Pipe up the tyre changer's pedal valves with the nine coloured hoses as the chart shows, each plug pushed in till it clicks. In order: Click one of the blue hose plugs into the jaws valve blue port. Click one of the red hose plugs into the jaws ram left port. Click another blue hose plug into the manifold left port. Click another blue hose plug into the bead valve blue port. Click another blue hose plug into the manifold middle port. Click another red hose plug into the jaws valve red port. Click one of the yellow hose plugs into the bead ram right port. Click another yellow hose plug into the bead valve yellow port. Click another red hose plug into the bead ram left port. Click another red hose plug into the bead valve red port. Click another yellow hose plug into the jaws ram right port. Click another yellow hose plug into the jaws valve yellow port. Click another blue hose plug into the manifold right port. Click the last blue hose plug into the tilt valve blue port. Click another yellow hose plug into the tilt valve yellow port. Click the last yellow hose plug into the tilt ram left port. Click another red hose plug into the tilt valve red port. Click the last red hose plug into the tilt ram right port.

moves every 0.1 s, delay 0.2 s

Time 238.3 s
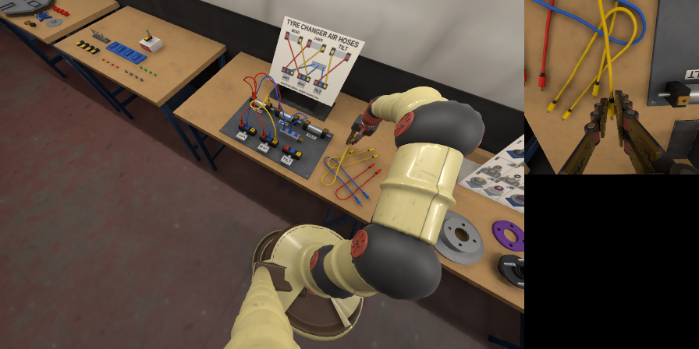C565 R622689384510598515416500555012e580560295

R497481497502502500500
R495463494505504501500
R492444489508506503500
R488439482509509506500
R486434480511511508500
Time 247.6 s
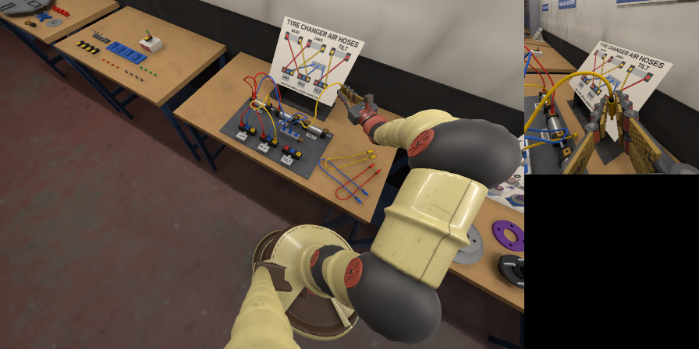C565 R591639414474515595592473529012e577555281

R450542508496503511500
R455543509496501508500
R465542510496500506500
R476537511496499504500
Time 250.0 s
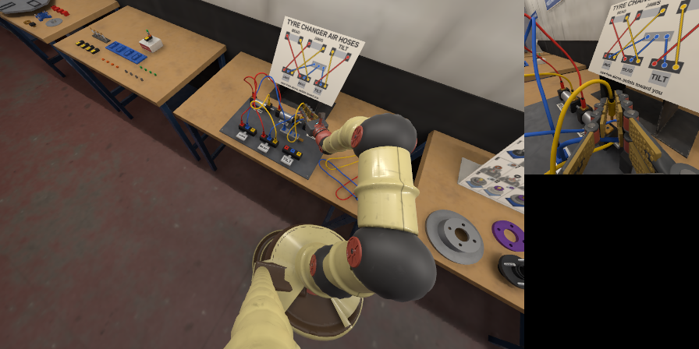C565 R560674424474519595596497527012e567573301

hold
hold
hold
hold
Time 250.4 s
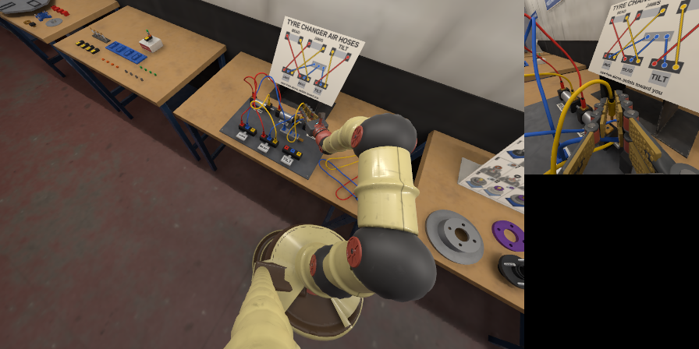C565 R560674424474519595596497527012e567573301

hold
hold
hold
hold
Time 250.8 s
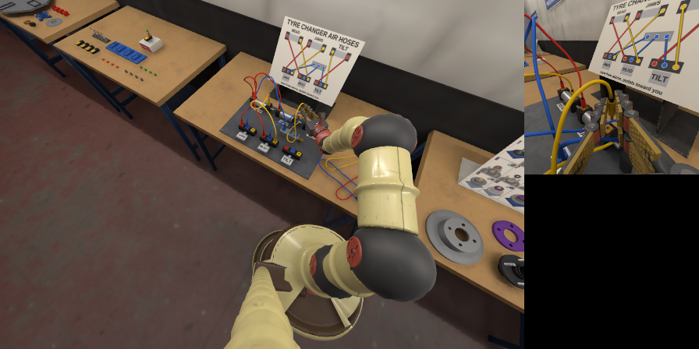C565 R560674424474519595596497527012e567573301

hold
hold
hold
hold
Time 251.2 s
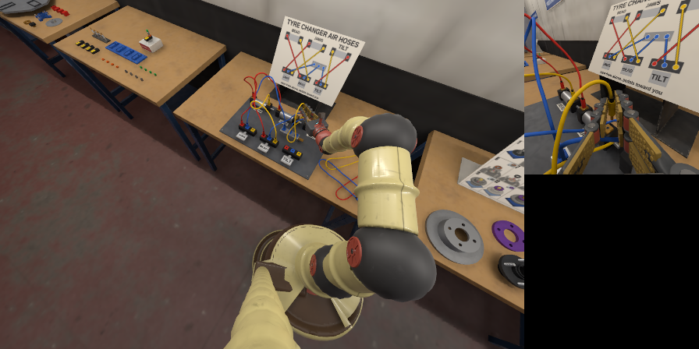C565 R560674424474519595596497527012e567573301

hold
hold
hold
hold
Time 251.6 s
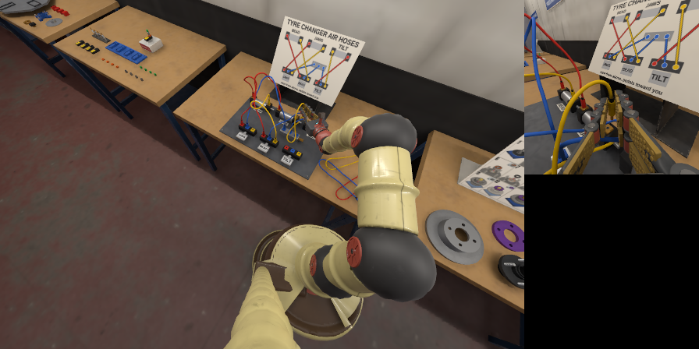C565 R560674424474519595596497527012e567573301

hold
hold
hold
hold
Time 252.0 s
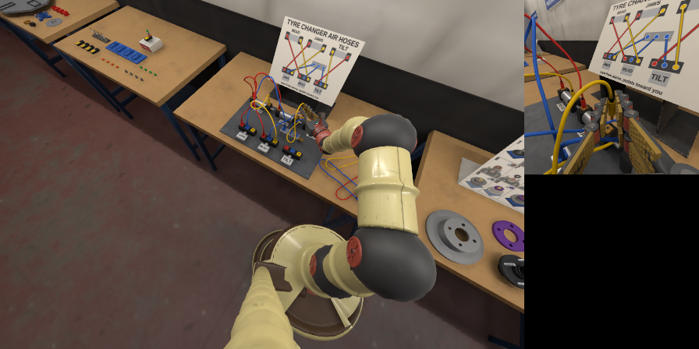C565 R560674424474519595596497527012e567573301

hold
hold
hold
hold
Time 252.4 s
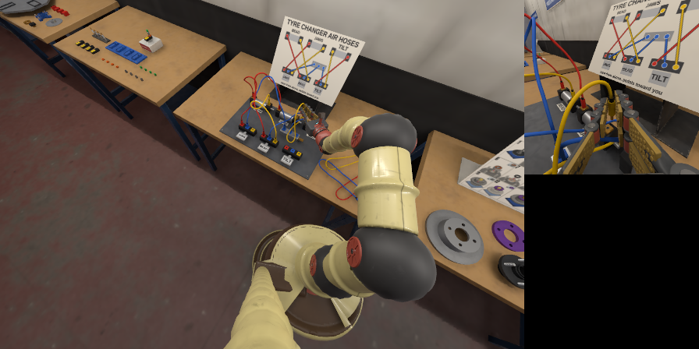C565 R560674424474519595596497527012e567573301

hold
hold
hold
R505483492498500500500
R509467485495499499500
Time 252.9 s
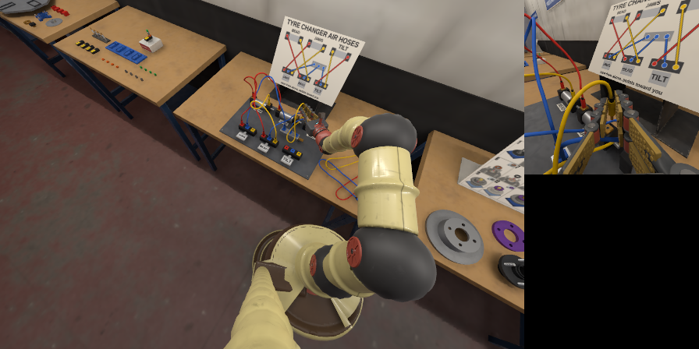C565 R560674424474519595596497527012e567573301

R513449478493499498500
R515443474491498498500
R517438474490498498500
R518436475489497497500
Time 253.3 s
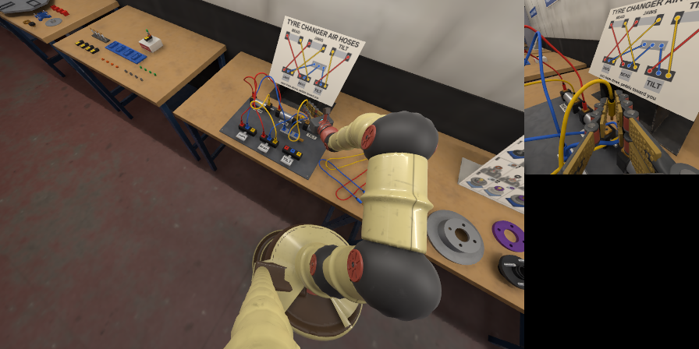C565 R563664419474524593596497527012e567563292

R517435477488497496500
R516434480487497496500
R515434483486498496500
R515435485486498496500
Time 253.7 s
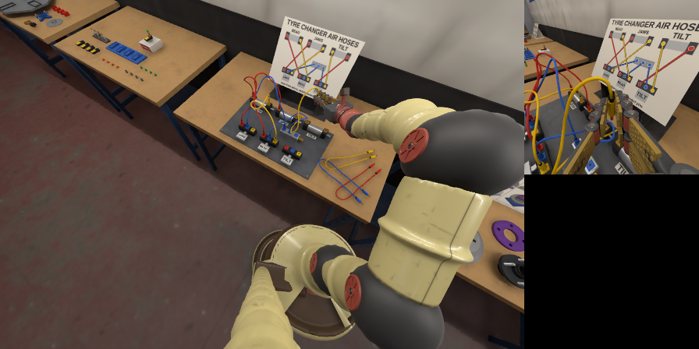C565 R569640410472538588595498531012e565543274

R515437486486497496500
R514438486486497495500
R515437486486497495500
R516434485486498495500
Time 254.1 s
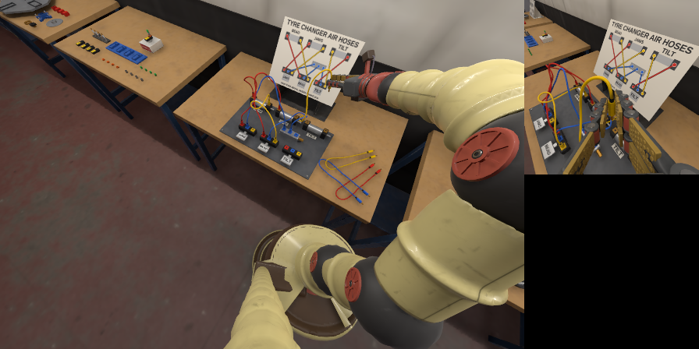C565 R574618404473553580594498533012e562528262

R526439483485498495500
R538448483485498494500
R553467486486499495500
R564486489488500496500
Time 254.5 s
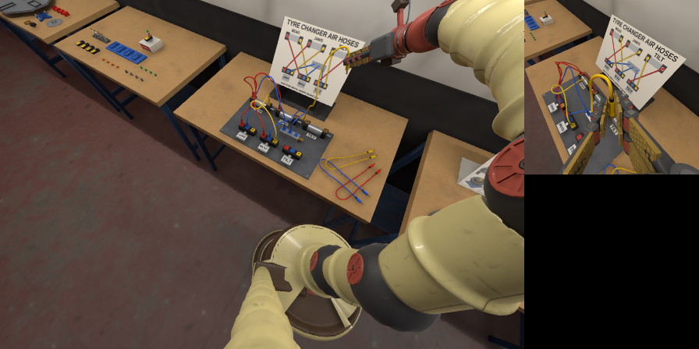C565 R581590398474571565593499538012e561523257

R570499491490500496500
R572503491491500496500
R571503490491501496500
R571503490491501496500
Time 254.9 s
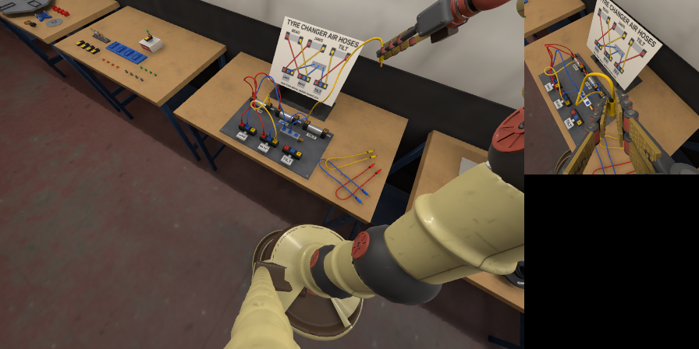C565 R604582394478583552592500539012e569525266

R570503490491501496500
R570504490491500496500
R565504491492500496500
R559503492493501496500
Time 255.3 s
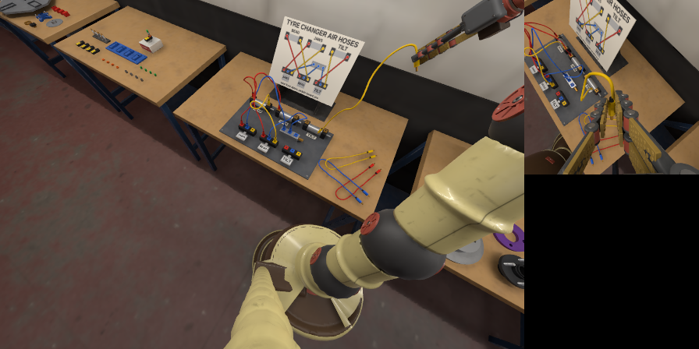C565 R632584390482590541592501539012e583532277

R548502493494501496500
R538501494495501497500
R524500496497500498500
hold
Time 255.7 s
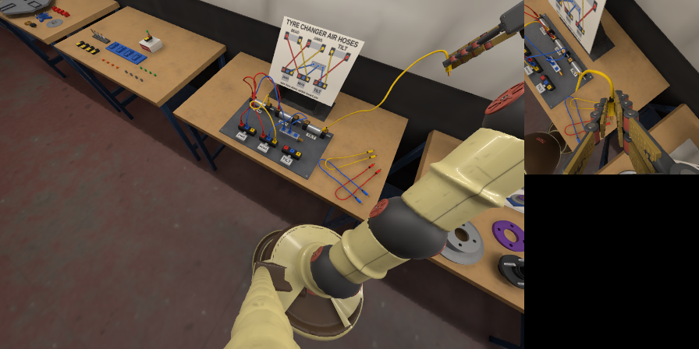C565 R656586387486594531592501538012e597542288

R501498498
R497498498
hold
hold
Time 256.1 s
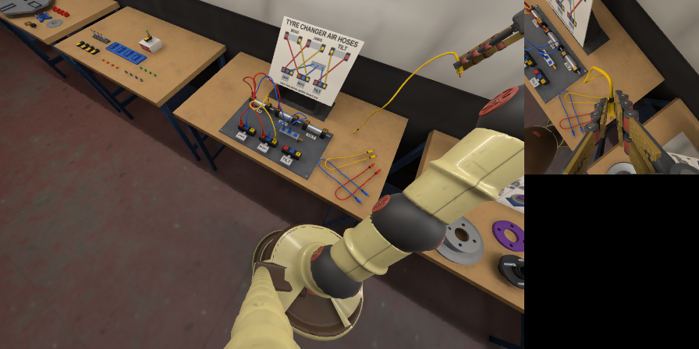C565 R663587386488595529592500538012e602547291

hold
R498499499
R496498499
hold
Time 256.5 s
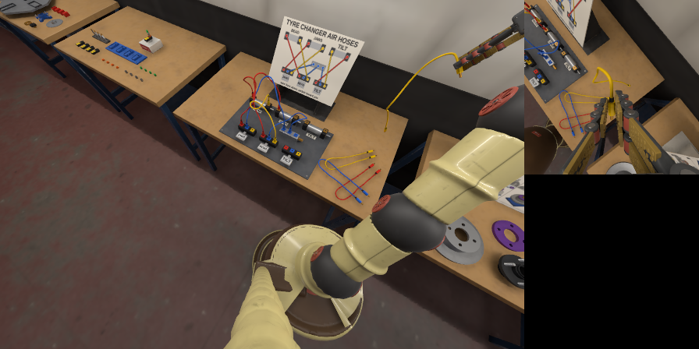C565 R663587387488595529592500538012e602547291

hold
hold
hold
hold
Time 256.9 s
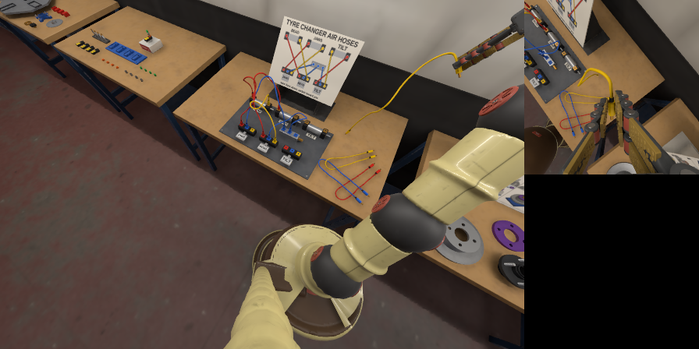C565 R662587387488595529592500538012e602546291

hold
hold
hold
hold
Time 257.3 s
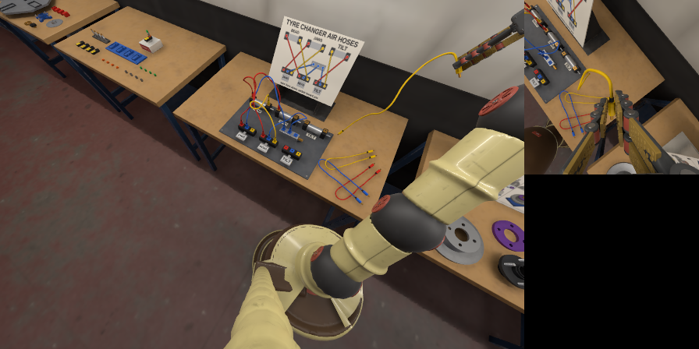C565 R662587387488595529592500538012e602547291

hold
hold
hold
hold
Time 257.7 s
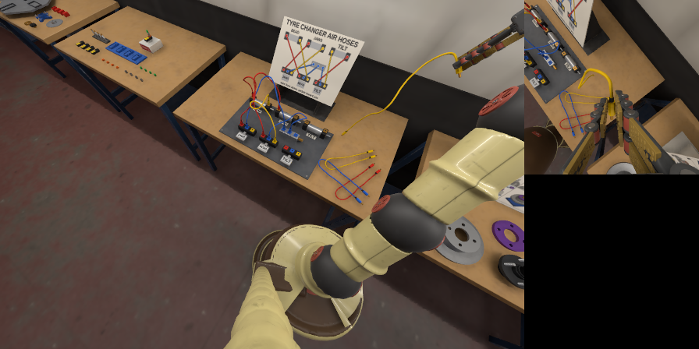C565 R662587387488595529592500538012e602547291

hold
hold
hold
hold
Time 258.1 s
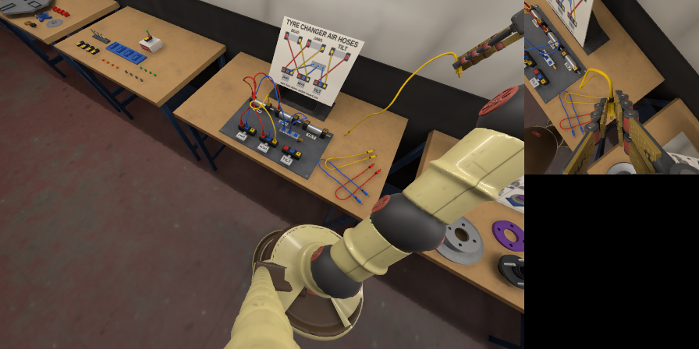C565 R662587387488595529592500538012e602547291

hold
hold
hold
hold
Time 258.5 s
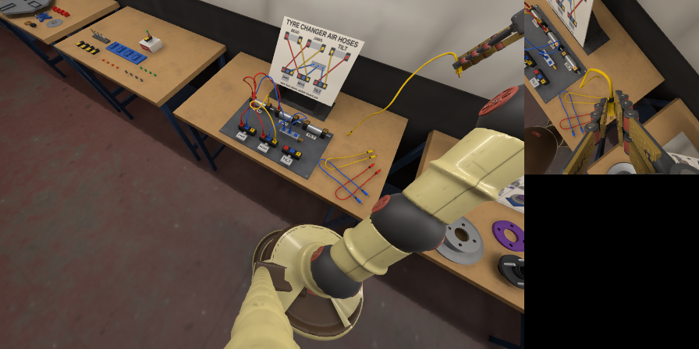C565 R662587387488595529592500538012e602547291

hold
hold
hold
hold
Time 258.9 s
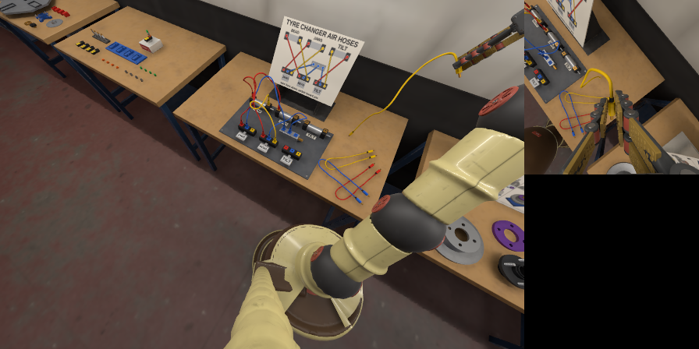C565 R662587387488595529592500538012e602547291

hold
hold
hold
hold
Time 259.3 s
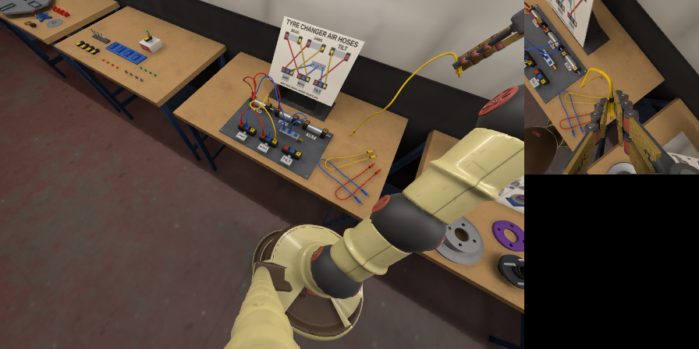C565 R662587387488595529592500538012e602547291

hold
hold
hold
hold
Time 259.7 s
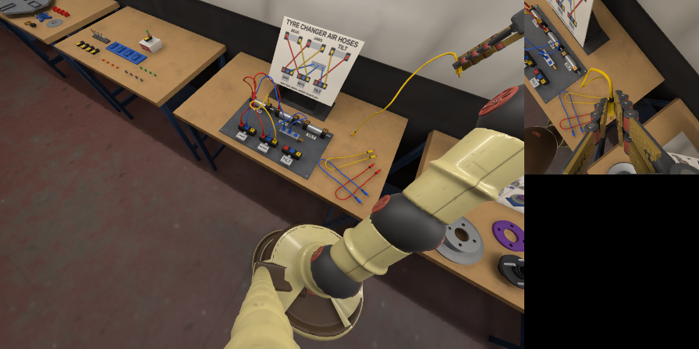C565 R662587387488595529592500538012e602547291

hold
hold
hold
hold
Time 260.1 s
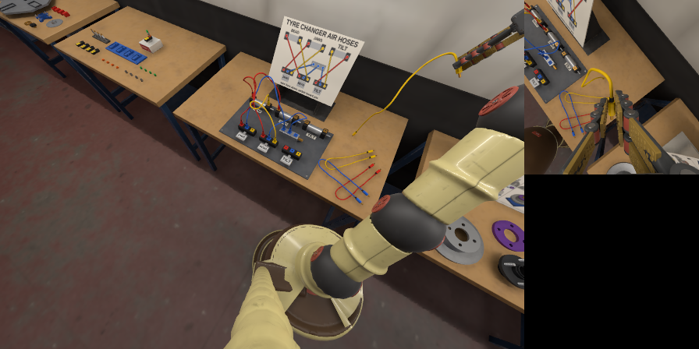C565 R662587387488595529592500538012e602547291

hold
hold
hold
hold
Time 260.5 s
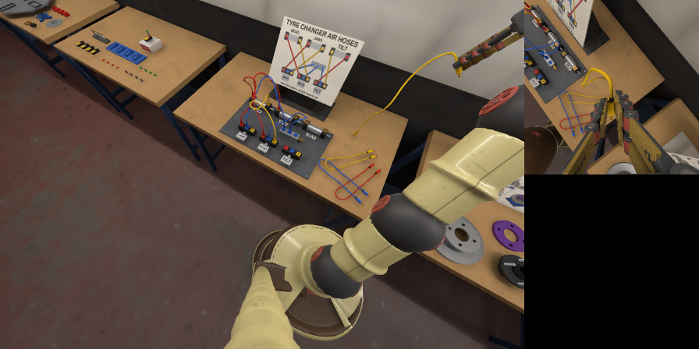C565 R662587387488595529592500538012e602547291

hold
hold
hold
hold
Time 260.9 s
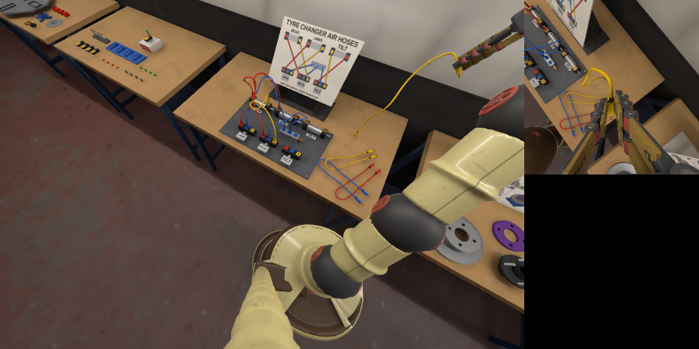C565 R662587387488595529592500538012e602547291

hold
hold
hold
hold
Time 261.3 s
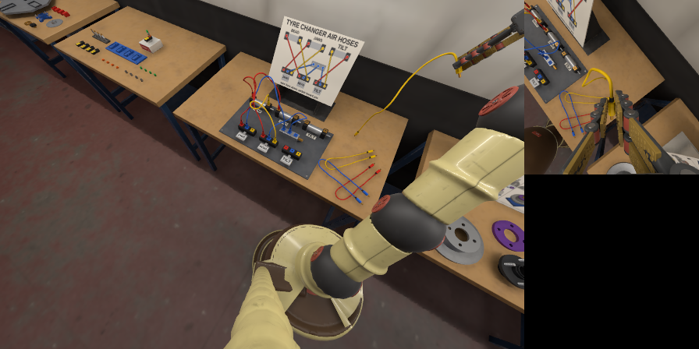C565 R662587387488595529592500538012e602547291

hold
hold
hold
hold
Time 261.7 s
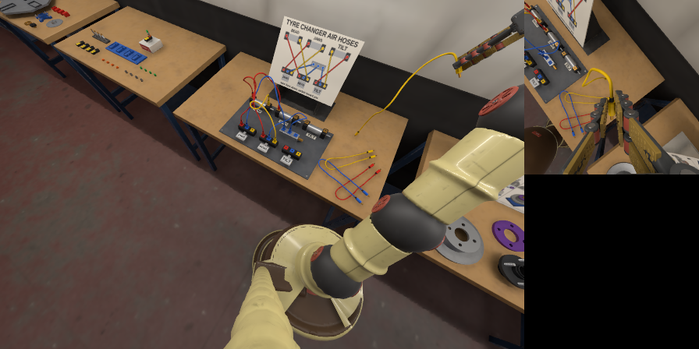C565 R662587387488595529592500538012e602547291

R493496497503505506500
R487494496506510513500
R482492494509514519500
R479491493511517522500
R477490493512519524500
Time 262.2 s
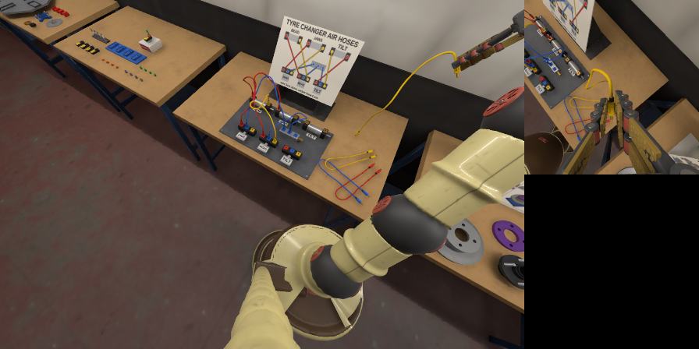C565 R660586386483593533594506532012e602545288

R476489493513519525500
R476489494513519525500
R477489494513520526500
R478489494512520526500
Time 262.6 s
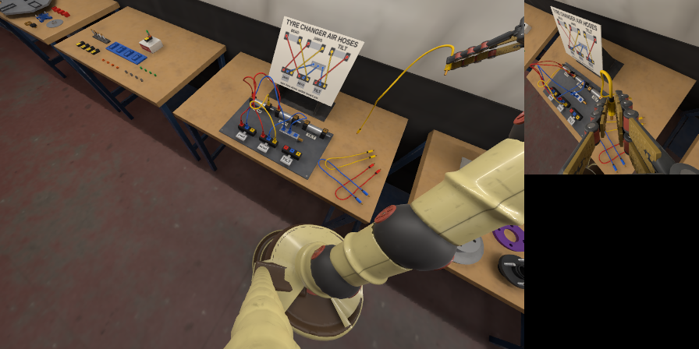C565 R652583385466578553594533512012e597538278

R477490493513520526500
R477490493513519525500
R477491493512519525500
R475496494512519525500
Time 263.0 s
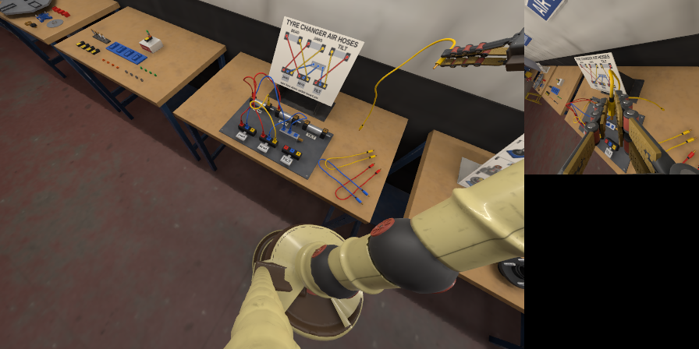C565 R643579383461553575577563496012e588531266

R474506495512519524500
R473527497509514518500
R474547500505508511500
R475561503
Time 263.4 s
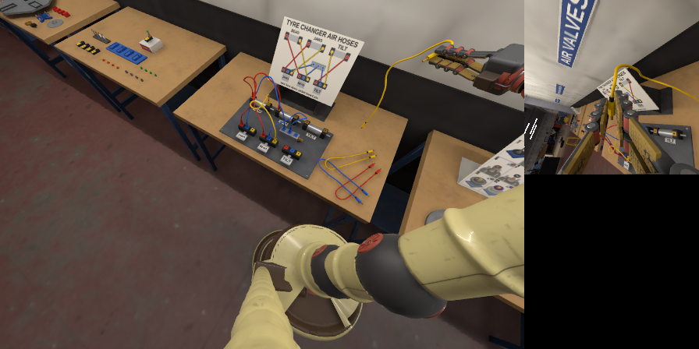C565 R634579381470526592549587492012e577527257

R477563504
R474561505500499499500
R470557507501499497500
R462552512501499495500
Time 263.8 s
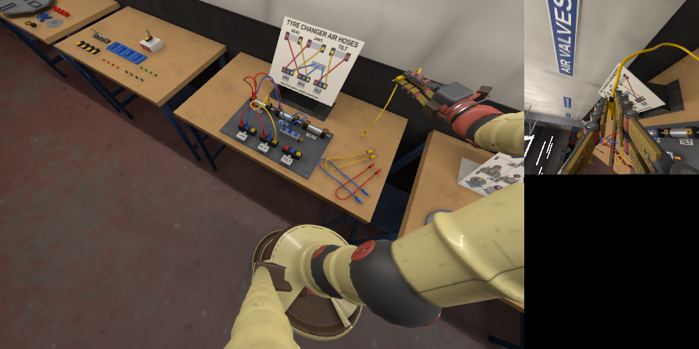C565 R625601383475519595540591493012e577529259

R457547516502499492500
R452544519502498491500
R454540519502498491500
R470525512501498494500
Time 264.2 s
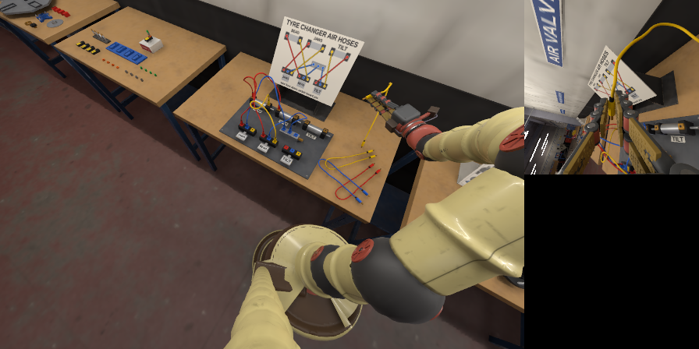C565 R611623387475518595546589495012e580534268

R487509503501499497500
R499497498
hold
hold
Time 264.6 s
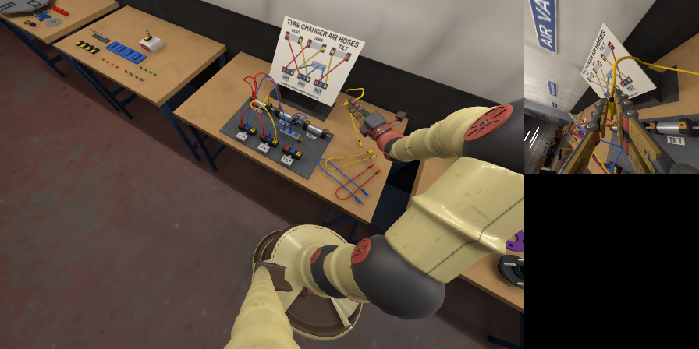C565 R599634392475519595553585497012e580538274

hold
hold
hold
hold
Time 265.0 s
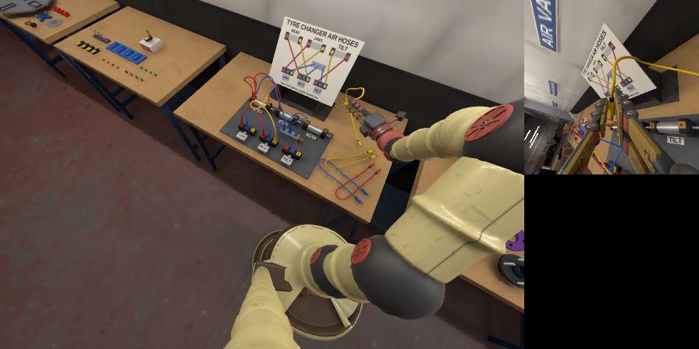C565 R599634393474519595554584498012e580538275

hold
hold
hold
hold
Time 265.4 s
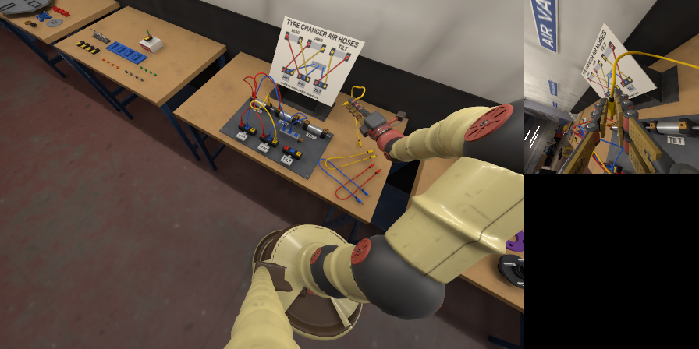C565 R599634393474519595553584498012e580538275

hold
hold
hold
R481515508501499495500
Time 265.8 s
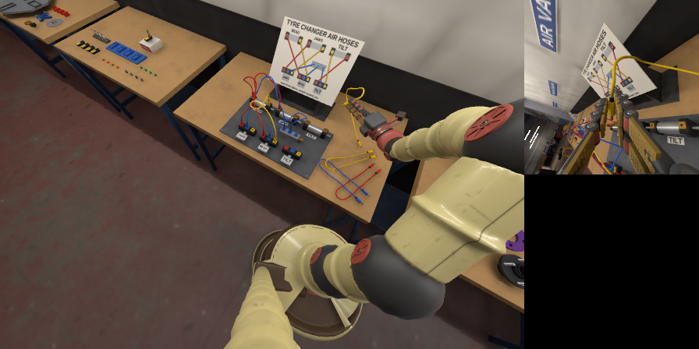C565 R599634393474519595553584498012e580538275

R462531518503498490500
R450541526505497482500
R450537529507495475500
R452533530509494467500
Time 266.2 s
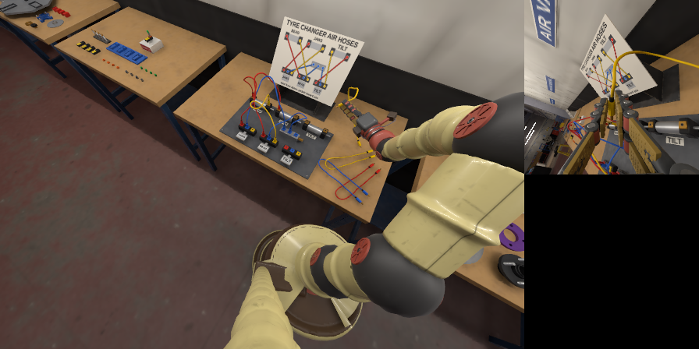C565 R592640397474519595559581500012e579541280

R455530531510493463500
R458530531511492461500
R461531531510492463500
R470533527508494469500
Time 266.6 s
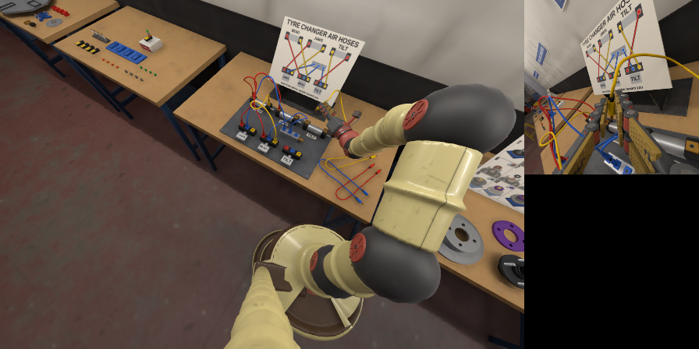C565 R574654408475519595586550513012e574550293

R479532523506496477500
R489528517505497484500
R494522512503498489500
R498513506
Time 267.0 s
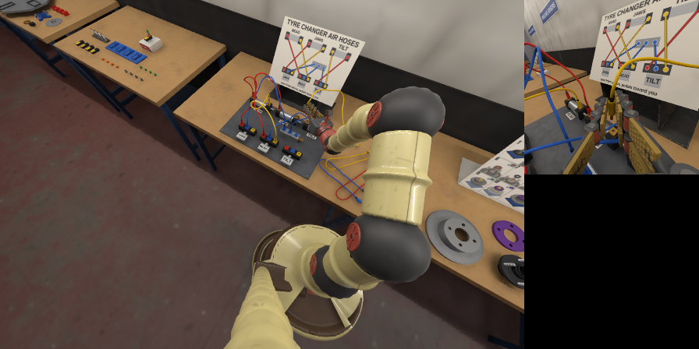C565 R562666419474519595596511524012e569562305

hold
hold
hold
hold
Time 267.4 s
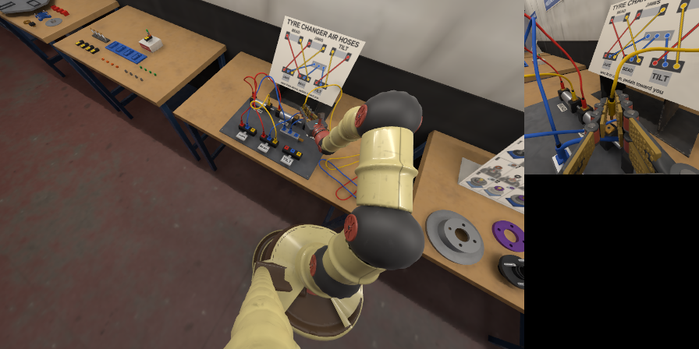C565 R560674423475519595596498526012e568568310

hold
hold
R503498499
hold
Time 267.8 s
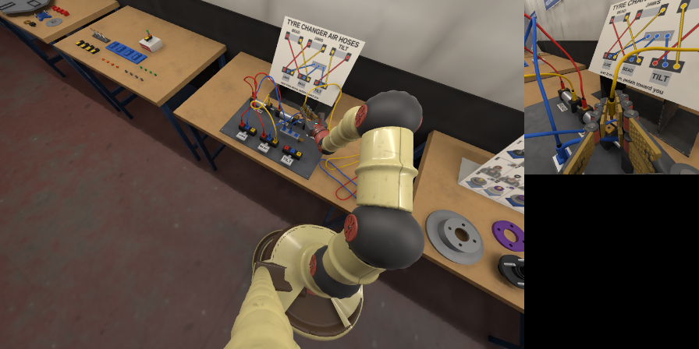C565 R560674424475519595596498526012e568568310

hold
hold
hold
hold
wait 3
